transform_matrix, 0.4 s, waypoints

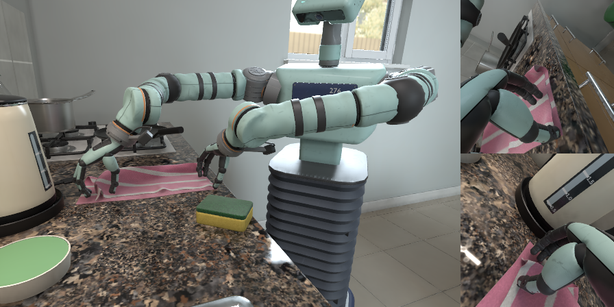R 630 -379 22, 1 0 -100, 72 -70 1, 34, tips 12 16 104, 18 62 105, 3 62 105. L 451 -209 19, 6 -26 -96, 49 85 -20, 45, tips 13 -10 105, 18 -68 105, 3 -68 106. Camera 1005 99 266, -87 -40 -28, -42 91 2
right matrix: 0.697 0.717 0.008 0.630 0.717 -0.697 -0.004 -0.379 0.003 0.008 -1.000 0.022; gripper: 0.034; thumb: 0.012 0.016 0.104; index: 0.018 0.062 0.105; middle: 0.003 0.062 0.105
left matrix: -0.868 0.493 0.059 0.451 0.464 0.847 -0.260 -0.209 -0.179 -0.198 -0.964 0.019; gripper: 0.045; thumb: 0.013 -0.010 0.105; index: 0.018 -0.068 0.105; middle: 0.003 -0.068 0.106

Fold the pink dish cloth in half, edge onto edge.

right matrix: 0.697 0.717 0.008 0.628 0.717 -0.697 -0.004 -0.375 0.003 0.008 -1.000 0.046; gripper: 0.040; thumb: 0.012 0.013 0.104; index: 0.018 0.066 0.105; middle: 0.003 0.066 0.105
left matrix: -0.869 0.492 0.056 0.453 0.463 0.846 -0.264 -0.207 -0.177 -0.203 -0.963 0.031; gripper: 0.050; thumb: 0.015 -0.006 0.105; middle: 0.004 -0.068 0.106
